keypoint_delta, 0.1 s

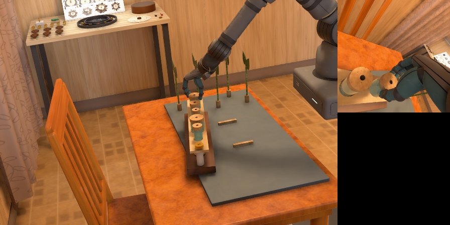R 12 698 1573, -3 100 7, -82 -6 57, 34, tips 13 11 105, 18 59 106, 3 58 105. Base. Camera 845, -5 43 90, 99 11 0

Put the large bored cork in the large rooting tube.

R500503499488498509512500493t501512499i499492498m500497499 B500500500
